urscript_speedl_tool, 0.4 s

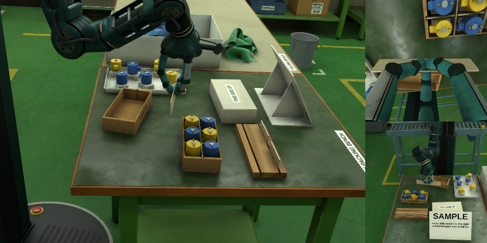R 15 468 997, -5 100 0, -57 -3 -82, 0, tips 0 -8 152, 6 4 152, -9 5 153. Base. Camera 586, 3 49 87, 100 -7 0

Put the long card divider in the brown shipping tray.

speedl(in_tool([-0.121, 0.022, 0.026, -0.02, -0.03, 0.09]), a=5)
rq_move(255)
set_thumb([0.000, 0.000, 0.000])
set_index([0.000, 0.000, 0.000])
set_middle([0.000, 0.000, 0.000])
set_base([0.000, 0.000, 0.000])
